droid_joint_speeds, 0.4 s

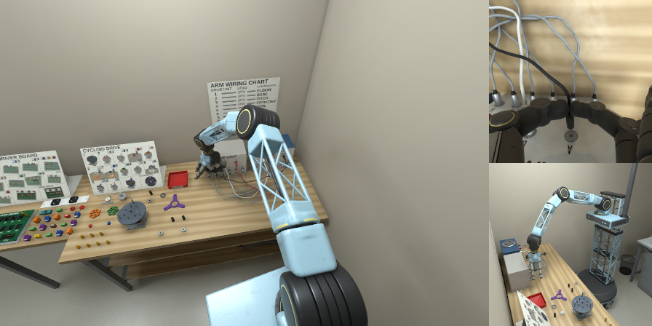R joints 7 73 29 67 -46 50 -44, 896 79 122, 4 -11 -99, 20 97 -10, 0, tips 0 -14 157, 30 116 165, 0 9 160, -30 113 166. Torso joints 722. Base. Camera 17 178 1075, 67 -22 -71, -31 -95 0

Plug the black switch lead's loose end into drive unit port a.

[0.00, 0.04, 0.01, -0.09, 0.01, 0.04, -0.07, 1.00, 0.000, 0.000, 0.000, 0.000, 0.000, 0.000, 0.000, 0.000, 0.000, 0.000, 0.000, 0.000, 0.000, 0.000, 0.000, 0.000]
